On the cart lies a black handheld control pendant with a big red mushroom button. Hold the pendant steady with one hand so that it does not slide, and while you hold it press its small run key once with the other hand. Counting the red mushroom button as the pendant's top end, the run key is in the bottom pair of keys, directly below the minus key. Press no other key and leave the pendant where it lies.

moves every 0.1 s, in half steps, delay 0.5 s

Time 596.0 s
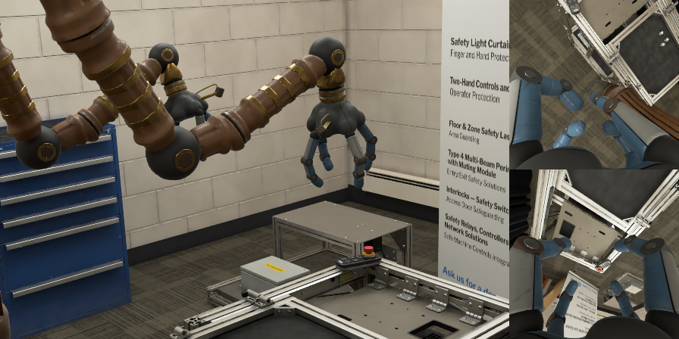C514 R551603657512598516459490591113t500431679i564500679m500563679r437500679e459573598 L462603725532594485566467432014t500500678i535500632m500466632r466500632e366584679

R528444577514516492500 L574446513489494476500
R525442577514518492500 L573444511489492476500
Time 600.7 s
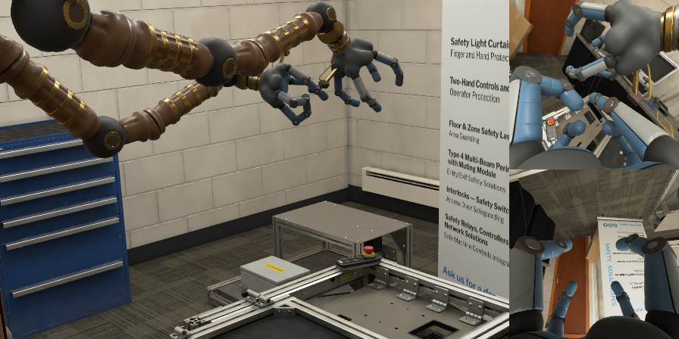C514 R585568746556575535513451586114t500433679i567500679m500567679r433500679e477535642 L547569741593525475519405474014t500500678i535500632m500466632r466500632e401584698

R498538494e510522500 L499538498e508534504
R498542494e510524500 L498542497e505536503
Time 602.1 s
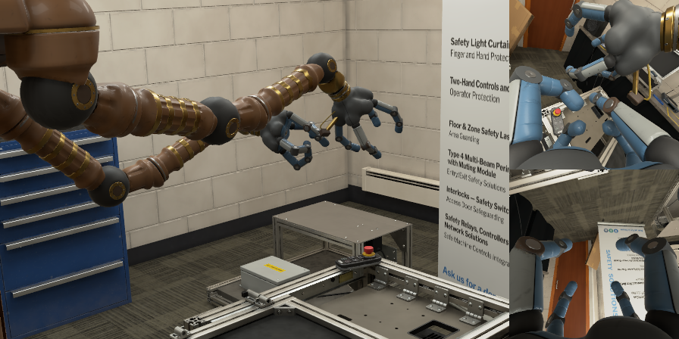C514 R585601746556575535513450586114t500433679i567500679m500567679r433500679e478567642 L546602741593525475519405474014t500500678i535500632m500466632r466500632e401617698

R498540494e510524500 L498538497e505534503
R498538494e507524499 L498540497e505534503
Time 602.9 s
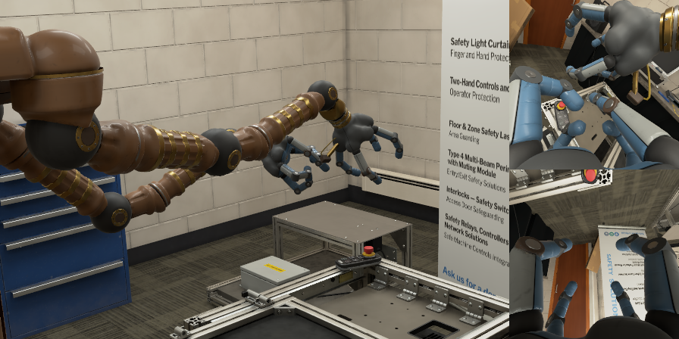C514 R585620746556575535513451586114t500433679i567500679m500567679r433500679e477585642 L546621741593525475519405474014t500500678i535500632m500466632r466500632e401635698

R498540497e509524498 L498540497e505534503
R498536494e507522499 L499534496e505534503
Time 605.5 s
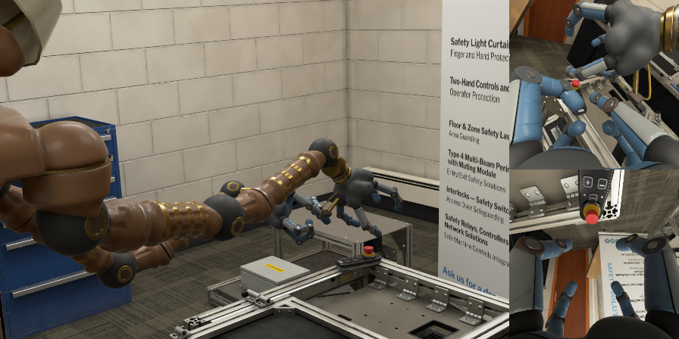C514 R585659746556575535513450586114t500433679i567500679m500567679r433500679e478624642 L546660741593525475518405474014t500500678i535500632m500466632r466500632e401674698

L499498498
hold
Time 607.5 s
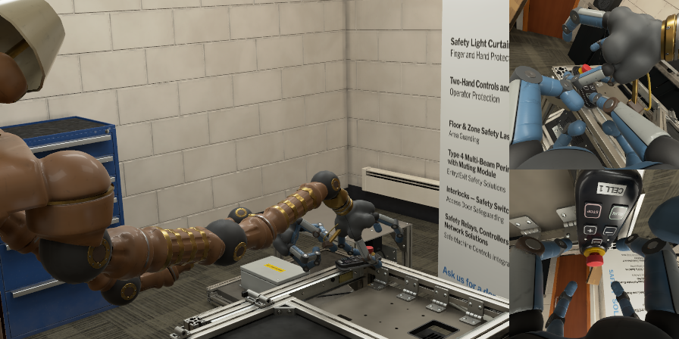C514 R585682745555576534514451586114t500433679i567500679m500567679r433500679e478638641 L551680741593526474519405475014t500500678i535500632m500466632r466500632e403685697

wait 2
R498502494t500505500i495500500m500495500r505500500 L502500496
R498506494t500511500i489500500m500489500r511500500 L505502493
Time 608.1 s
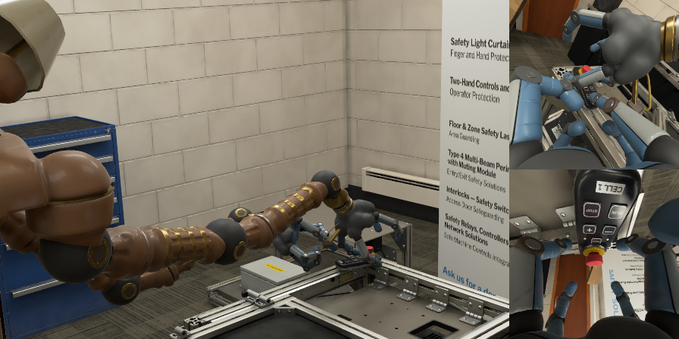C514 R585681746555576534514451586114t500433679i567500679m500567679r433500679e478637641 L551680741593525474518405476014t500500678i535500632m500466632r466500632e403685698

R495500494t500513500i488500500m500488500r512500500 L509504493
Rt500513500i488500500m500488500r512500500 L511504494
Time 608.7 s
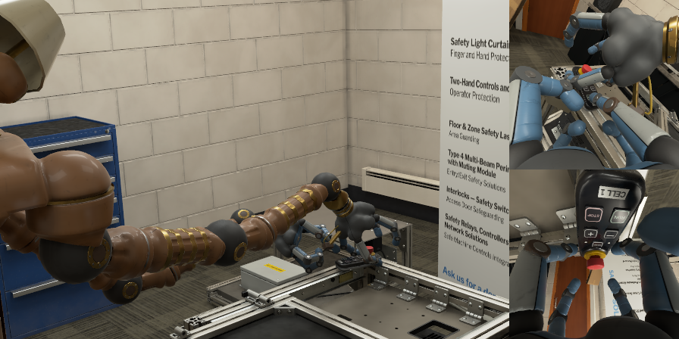C514 R585683745555576534514451586087t500448679i554500679m500554679r446500679e479638641 L553681740593525474519405475014t500500678i535500632m500466632r466500632e404684697

Rm500493497r507500497
Rt500509497i487495496m500492498r508500498
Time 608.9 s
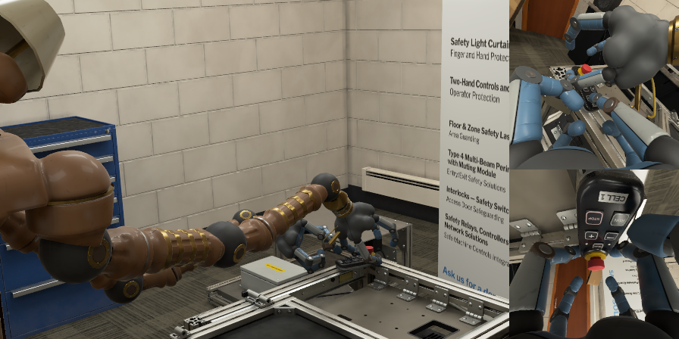C514 R585683745555576534514451586076t500453680i550501679m500548679r452500679e478639641 L554682740593526474519405475014t500500678i535500632m500466632r466500632e405683697

Rm500495499r505500499
hold
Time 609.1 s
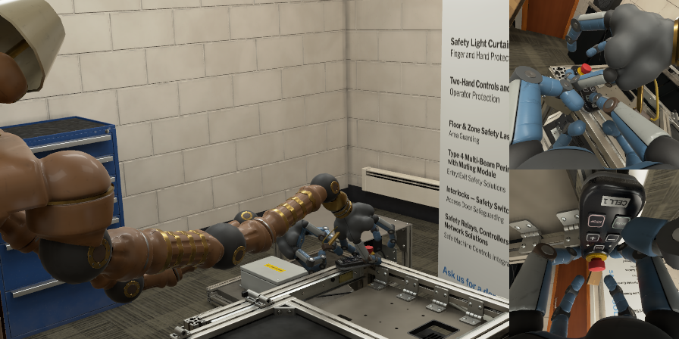C514 R584683745555576534514451586068t500455680i548503680m500543679r457500679e478640641 L555683740593525474519405475014t500500678i535500632m500466632r466500632e405683697

Ri488494497m500499500r501500500 L499500498502500499500
L502502499
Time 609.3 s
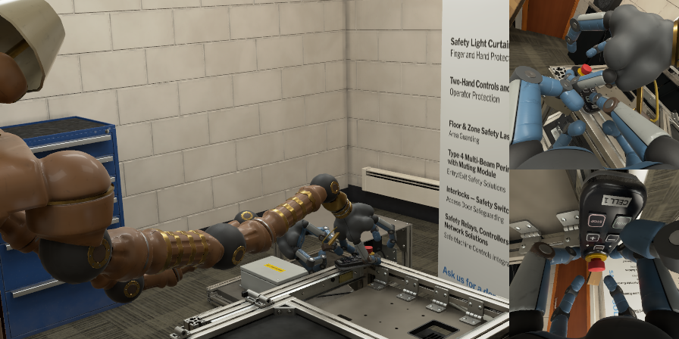C514 R584684745555576534514451586066t500455679i547503679m500541677r459500677e478640641 L555683739593525474519405475014t500500678i535500632m500466632r466500632e406683697

L504502499
L504504499
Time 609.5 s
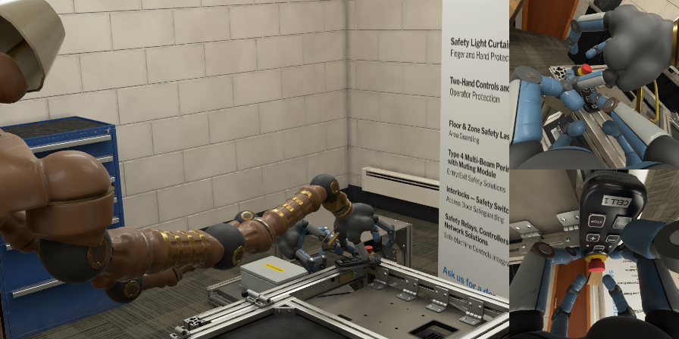C514 R584684745555576534514451586063t500455678i547503678m500538676r462500676e478640641 L555683739593525474519405475014t500500678i535500632m500466632r466500632e406683697

Ri487493496 L503506498
L503506498
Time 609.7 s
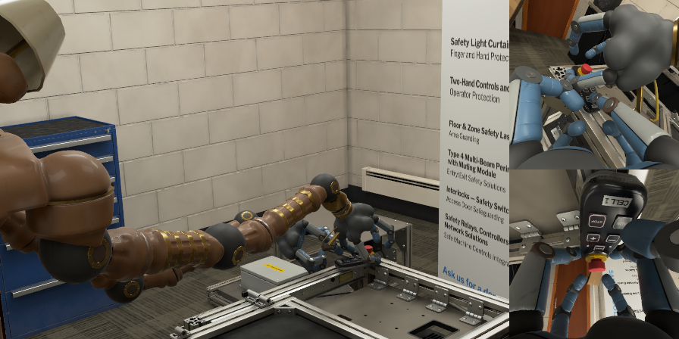C514 R584684745555576534514451586060t500456678i547503678m500535675r465500675e478640641 L555683739593525474519405475014t500500678i535500632m500466632r466500632e406683697

L502506499
L499506498
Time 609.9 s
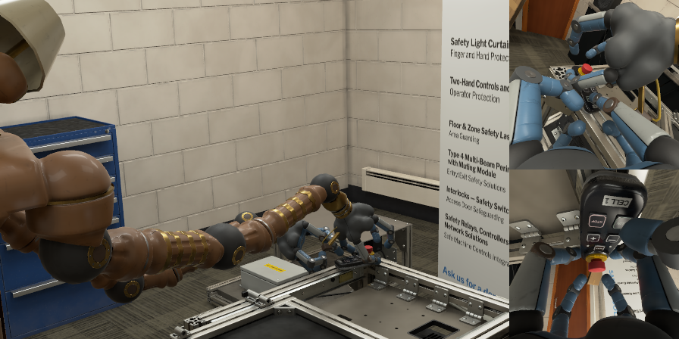C514 R584684745555576534514451586060t500456678i547503679m500535675r465500675e478640641 L555684740593525474519405475014t500500678i535500632m500466632r466500632e406683697

L499506498
L499506498
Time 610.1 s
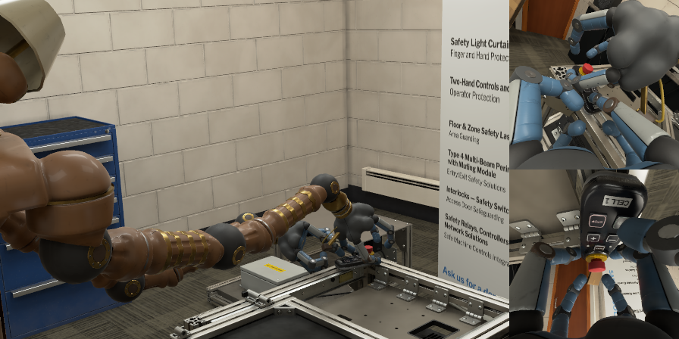C514 R584684745555576534514451586060t500456678i547503679m500535675r465500675e478640641 L556684740593525474519405475014t500500678i535500632m500466632r466500632e406683697

L499498498
Lt500498499
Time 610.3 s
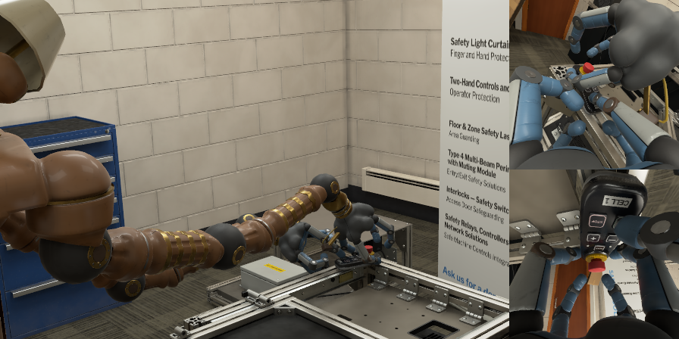C514 R584684745555576534514451586060t500456678i547503679m500535675r465500675e478640641 L556685740593525474519405475014t500500679i535500632m500466632r466500632e406682697

Rt500508498i487492496
Lt500497499
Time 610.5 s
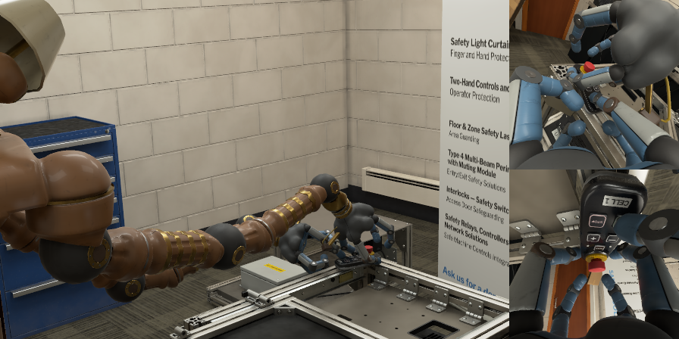C514 R584684745555576534514451586060t500456678i547503679m500535675r465500675e478640641 L556686740593525474519405475015t500501679i535500632m500466632r466500632e406683697

hold
hold
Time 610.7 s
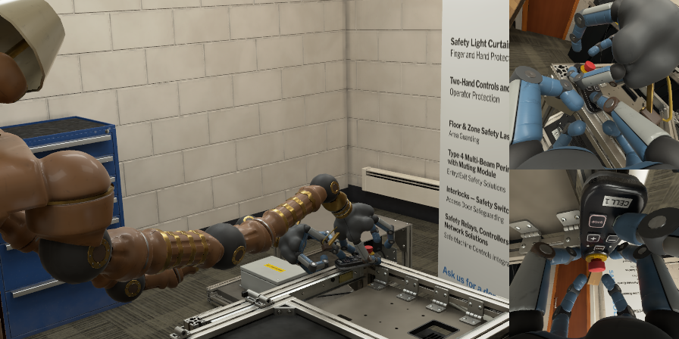C514 R584684745555576534514451586060t500456678i547503679m500535675r465500675e478640641 L556687740593525474518405475016t500502680i535500632m500466632r466500632e406683697

L499496496t500498499
L498488497t500498498
L490480497t500498498
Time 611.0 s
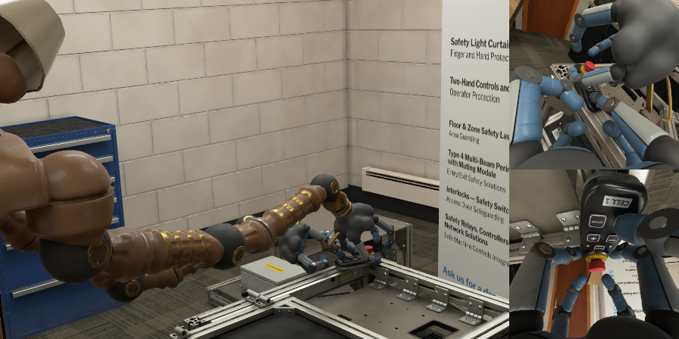C514 R584684745555576534514451586060t500456678i547503679m500535675r465500675e478640641 L556686740593525474519405475016t500501679i535500632m500466632r466500632e406683697

L478476502t500499499
L465476507t500501501
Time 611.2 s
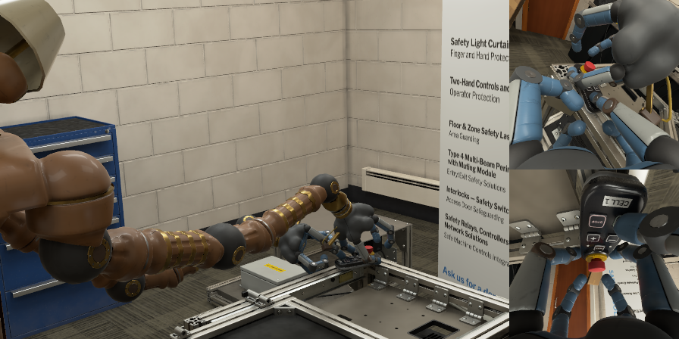C514 R584684745555576534514451586060t500456679i547503679m500535675r465500675e478640641 L556686740593525474519405475016t500501679i535500632m500466632r466500632e406683697

L453480512
L447482511
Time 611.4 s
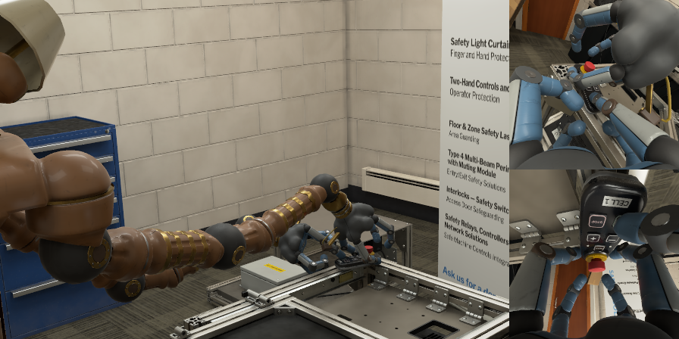C514 R584684745556576534514451586060t500456679i547503679m500535675r465500675e478640641 L556686740593525474519405475015t500501679i535500632m500466632r466500632e406683697

L465488507
hold
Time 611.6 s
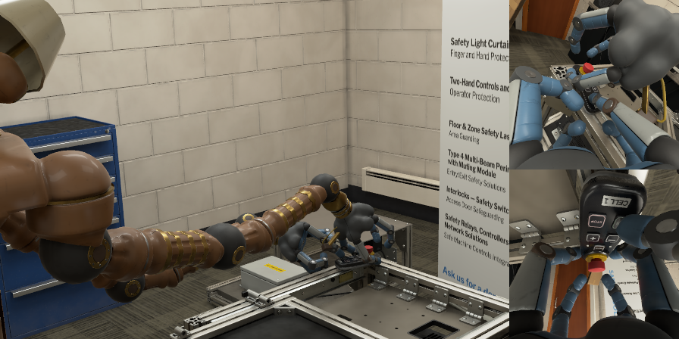C514 R584684745555576534514451586060t500456679i547503679m500535675r465500675e478640641 L556685740593525474519405475014t500499678i535500632m500466632r466500632e406683697

hold
hold
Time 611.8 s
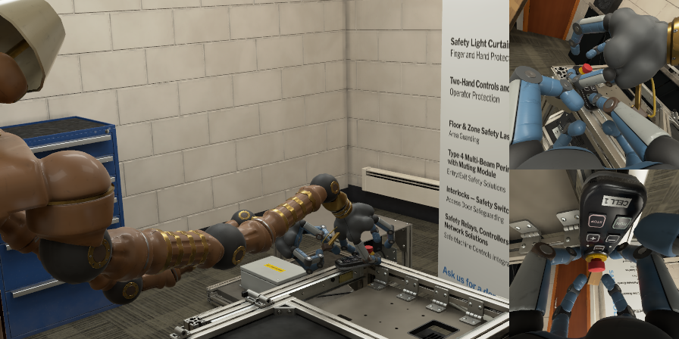C514 R584684745555576534514451586060t500456679i547503679m500535675r465500675e478640641 L552682741593525475519405475014t500499678i535500632m500466632r466500632e404685697

hold
Rt500504499i493496498 L490490500
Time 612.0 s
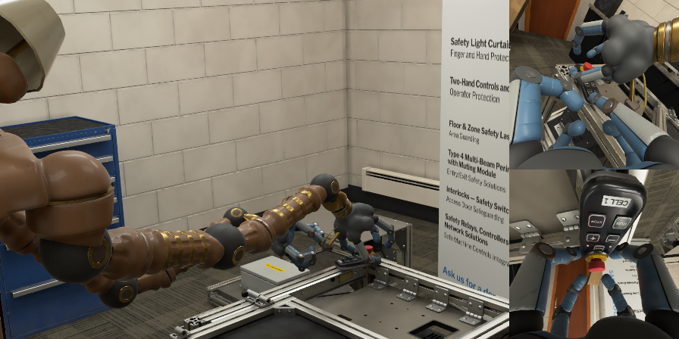C514 R584684745555576534514451586060t500456679i547503679m500535675r465500675e478640641 L546680742593525475519405475014t500500679i535500632m500466632r466500632e400687697

R498494497t500499500i499500500 L482484504
R498488497i501500500m500501500r499500500 L477480506
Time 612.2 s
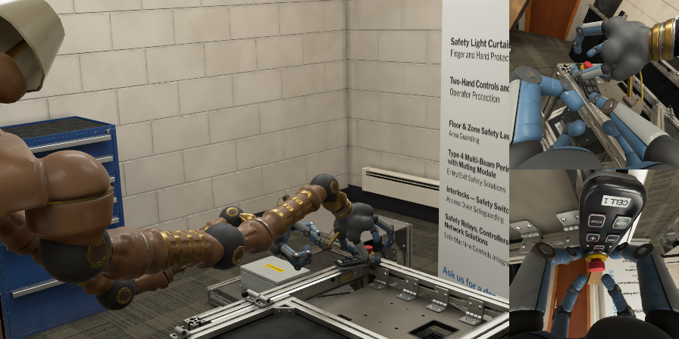C514 R584683745555576534514451586060t500456679i547503679m500535675r465500675e478640641 L544680743593525475519405475014t500500679i535500632m500466632r466500632e400688697

R498482494t500499500i502500500m500502500r498500500 L472476507
R496470495t500499499m500503500r497500500 L467472506
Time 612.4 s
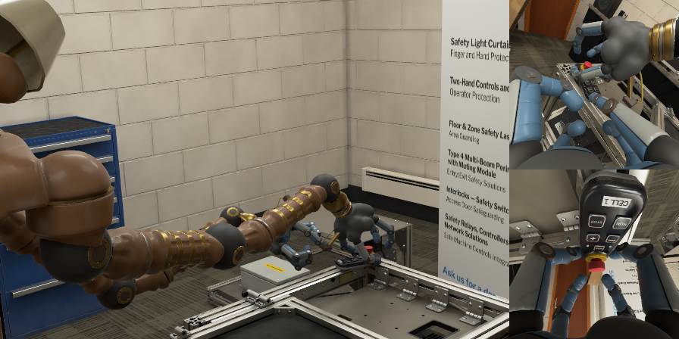C514 R584684745555576534514451586060t500456679i547503679m500535675r465500675e478640641 L545680743593525474519405475014t500500679i535500632m500466632r466500632e400688697

R493458495t500497500i503500500m500504500r496500500 L464470506
R492440493t500492500i508498500m500514502r486500502 L463468509
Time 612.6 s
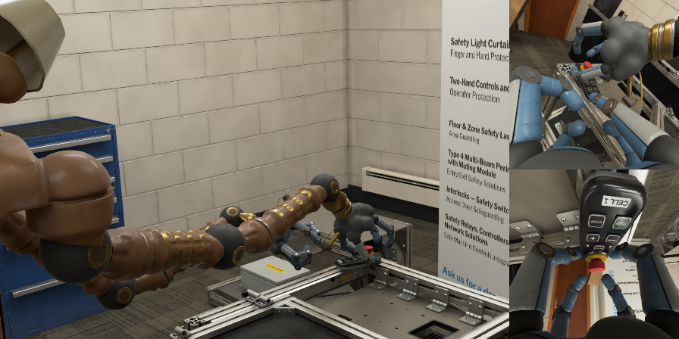C514 R584684745555576534514451586060t500456679i547503679m500535675r465500675e478640641 L544679743593525474519405475014t500500679i535500632m500466632r466500632e399688697

R491428492t500487500i513497500m500520503r480500503 L465468510
R487422490t500484500i517497500m500524503r476500503 L468470508
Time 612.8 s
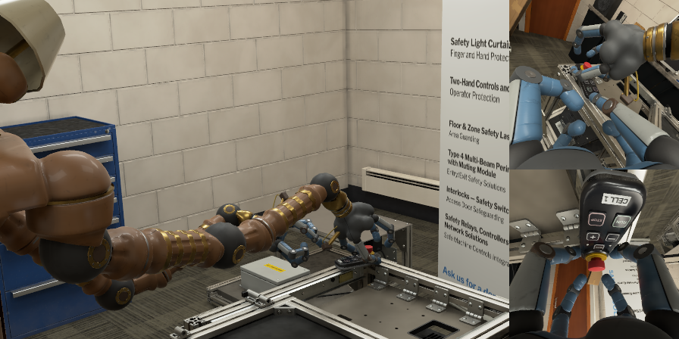C514 R584683745555576534514451586062t500454679i548504679m500535675r465500675e478639641 L542677744593525474519405475014t500500679i535500632m500466632r466500632e398689697

R480424488t500487500m500519502r481500502 L472472504
R476436486i507499500 L478480502
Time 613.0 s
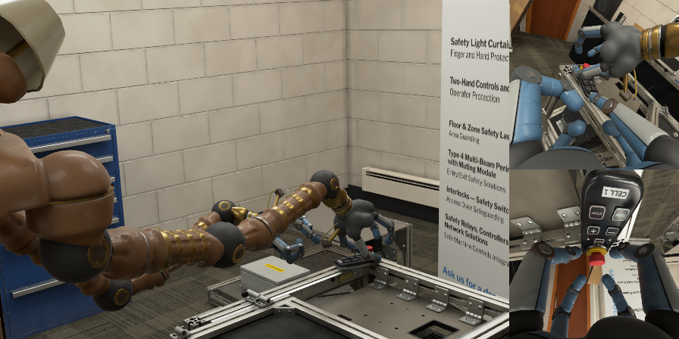C514 R584680745555576534514451586063t500454679i549503679m500536675r464500675e478639641 L538674745593525475519405475014t500500679i535500632m500466632r466500632e397689698

R476452486i501500500m500506500r494500500 L484486502
R487474490 L493492501
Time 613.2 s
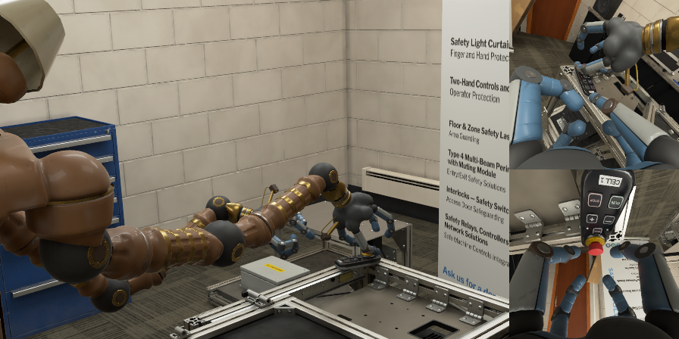C514 R584676745555576534514451586067t500452679i550503679m500538675r462500675e477638642 L535672745593525475519405475014t500500679i535500632m500466632r466500632e395690698

hold
hold
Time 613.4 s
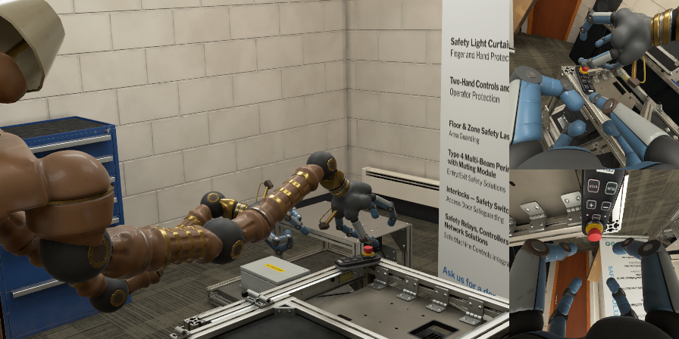C514 R583667744555576534514451586088t500444679i558501679m500551678r449500678e476637643 L531669747593525475519405475014t500500679i535500632m500466632r466500632e394691699

R499498496 L499498496
hold
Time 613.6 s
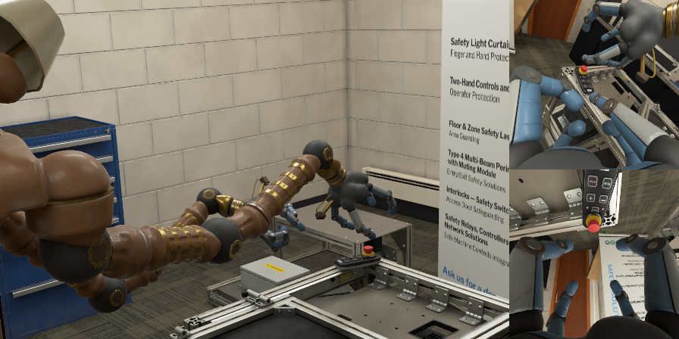C514 R580658743555576534514451586111t500434679i567500679m500564679r436500679e475638644 L528666747593525475519405475014t500500679i535500632m500466632r466500632e393691699

hold
hold
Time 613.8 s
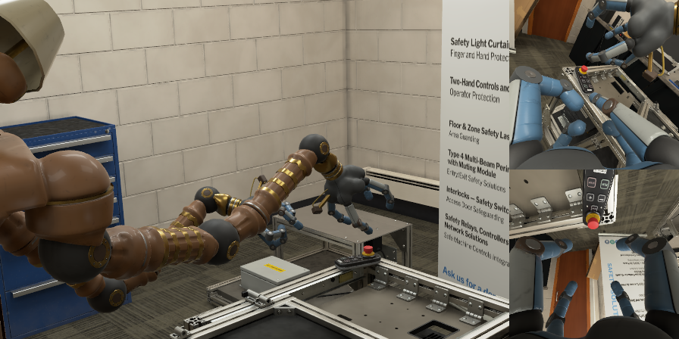C514 R578655742555576534514451586113t500434679i567500679m500566679r434500679e474638644 L527665748593525475519405475014t500500679i535500632m500466632r466500632e393691700

hold
hold
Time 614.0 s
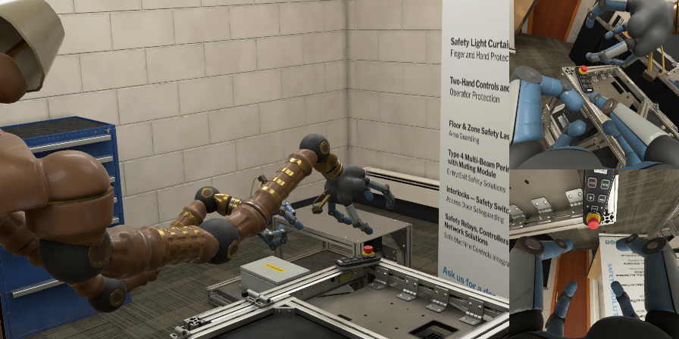C514 R578655742555576534514451586114t500434679i567500679m500567679r433500679e474638644 L527665748593525474519405475014t500500679i535500632m500466632r466500632e393691700

hold
hold
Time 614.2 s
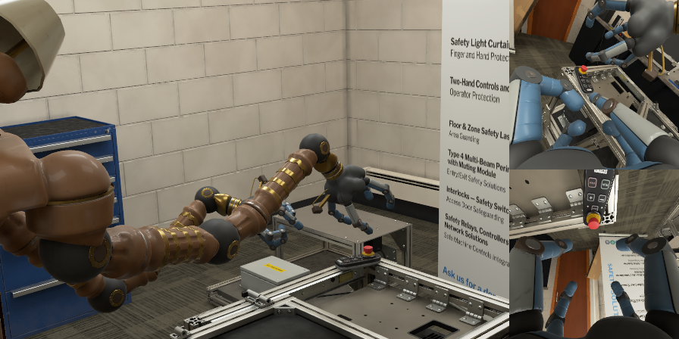C514 R578655742555576534514451586114t500434679i567500679m500567679r433500679e474638644 L527665748593525474519405475014t500500679i535500632m500466632r466500632e393691699

hold
hold
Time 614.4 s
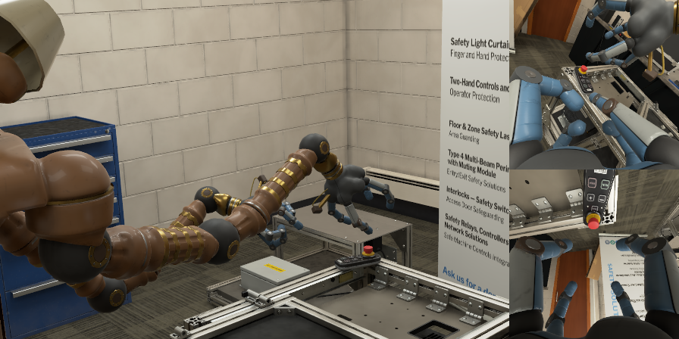C514 R578655742555576534514451586114t500434679i567500679m500567679r433500679e474638644 L527665748593525474519405475014t500500679i535500632m500466632r466500632e393691699

hold
hold
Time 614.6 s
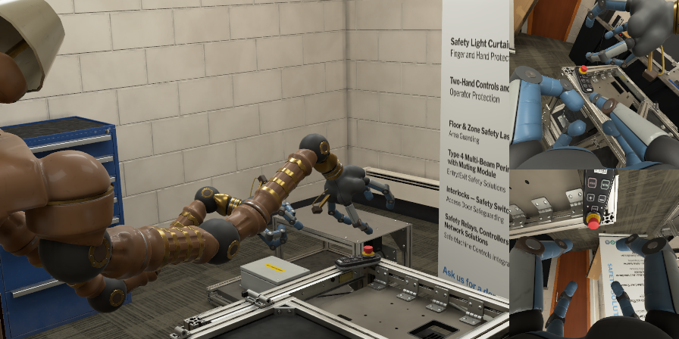C514 R578655742555576534514451586114t500434679i567500679m500567679r433500679e474638644 L527665748593525474519405475014t500500679i535500632m500466632r466500632e393691699

hold
hold
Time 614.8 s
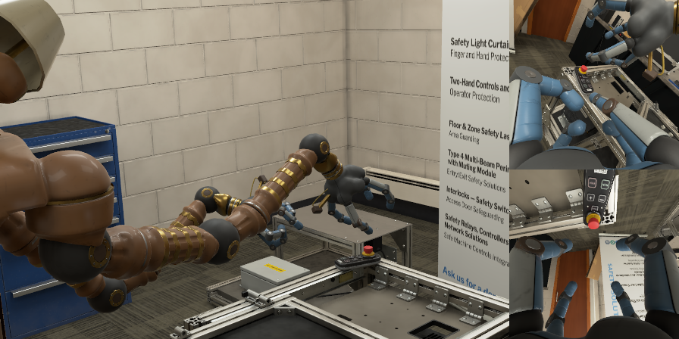C514 R578655742555576534514451586114t500434679i567500679m500567679r433500679e474638644 L527665748593525474519405475014t500500679i535500632m500466632r466500632e393691699

hold
hold
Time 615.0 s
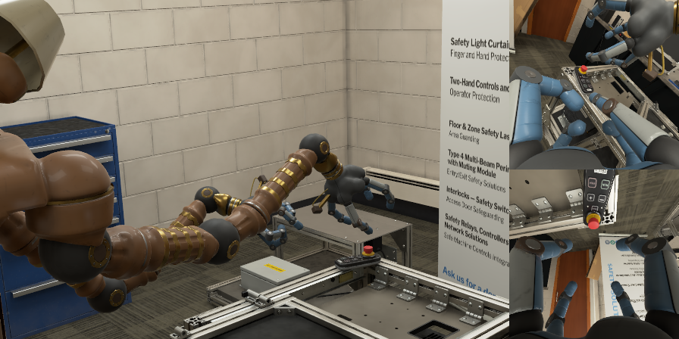C514 R578655742555576534514451586114t500434679i567500679m500567679r433500679e474638644 L527665748593525474519405475014t500500679i535500632m500466632r466500632e393691699

done
